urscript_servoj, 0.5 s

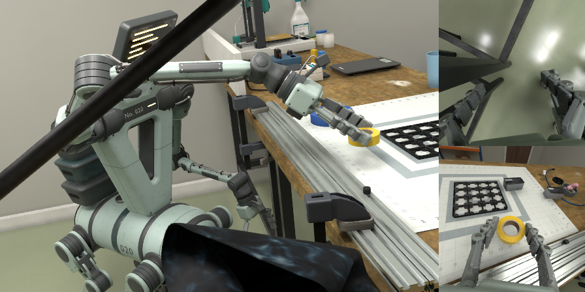R joints 124 18 -123 71 -86 36 43, 818 -30 975, 78 25 -58, 31 -95 0, 59. L joints -29 12 -2 119 1 -75 1, 328 269 394, 26 11 -96, -12 -98 -14, 116. Torso joints 205. Camera 1136 -861 1310, -60 71 -36, 79 60 -14
servoj([2.1700, 0.3074, -2.1483, 1.2437, -1.5036, 0.6247, 0.7469]) # right
rq_move(125) # right
servoj([-0.5086, 0.2010, -0.0387, 2.0799, 0.0106, -1.3147, 0.0163]) # left
rq_move(0) # left
set_torso([0.205])

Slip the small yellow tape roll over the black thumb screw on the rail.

servoj([2.1450, 0.3267, -2.1718, 1.1370, -1.6898, 0.8085, 1.0102]) # right
rq_move(146) # right
